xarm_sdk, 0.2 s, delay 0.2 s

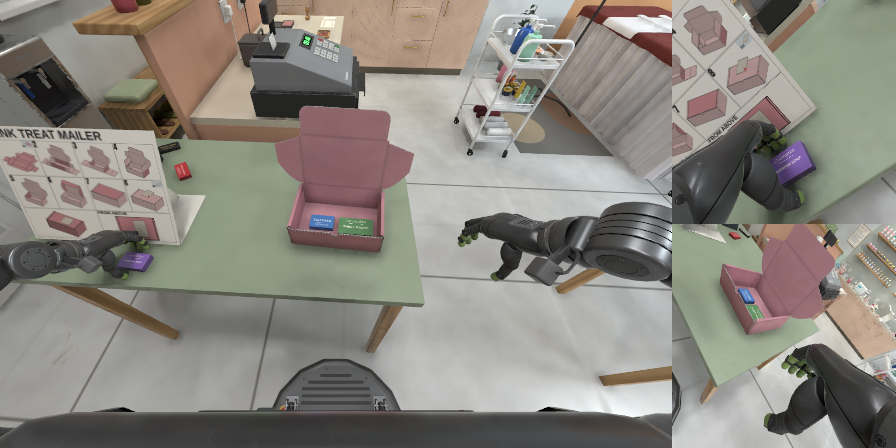R 325 -287 163, 0 0 -100, 91 42 0, 70, tips 15 4 124, 21 89 126, 4 89 125, -13 90 122, -27 91 109. L 400 535 16, 4 0 -100, -99 12 -4, 73, tips 15 -3 124, 21 -91 125, 4 -91 126, -13 -91 121, -28 -91 108. Base. Head 0 52. Camera 76 1 602, 60 0 -80, 0 -100 0
right.set_servo_cartesian([324.6, -287.0, 162.6, 179.9, 0.2, 114.8])
right.set_gripper_position(620)
right.move_thumb(15.1, 4.2, 124.3)
right.move_index(20.8, 89.4, 125.6)
right.move_middle(4.3, 89.1, 125.3)
right.move_ring(-12.5, 90.1, 121.8)
right.move_little(-27.3, 91.2, 108.5)
left.set_servo_cartesian([399.7, 534.9, 15.5, -178.0, 0.0, -96.6])
left.set_gripper_position(645)
left.move_thumb(14.8, -3.0, 124.2)
left.move_index(21.2, -91.0, 125.3)
left.move_middle(4.0, -90.8, 125.7)
left.move_ring(-12.7, -91.2, 121.2)
left.move_little(-27.6, -91.4, 108.4)
base.move(0.0, 0.0, 0.0)
head.move(0.0, 51.7)

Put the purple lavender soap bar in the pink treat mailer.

right.set_servo_cartesian([324.6, -287.0, 162.5, 179.9, 0.1, 114.8])
right.set_gripper_position(621)
right.move_thumb(15.3, 4.4, 124.8)
right.move_index(21.0, 89.0, 125.8)
right.move_middle(4.3, 88.7, 125.3)
right.move_ring(-12.6, 89.9, 121.8)
right.move_little(-27.2, 91.2, 108.7)
left.set_servo_cartesian([399.6, 535.0, 15.6, -178.0, 0.0, -96.6])
left.set_gripper_position(505)
left.move_thumb(14.8, -11.9, 124.2)
left.move_index(21.2, -82.5, 125.3)
left.move_middle(4.0, -82.5, 125.7)
left.move_ring(-12.7, -81.5, 121.2)
left.move_little(-27.5, -85.6, 109.0)
head.move(0.0, 51.6)
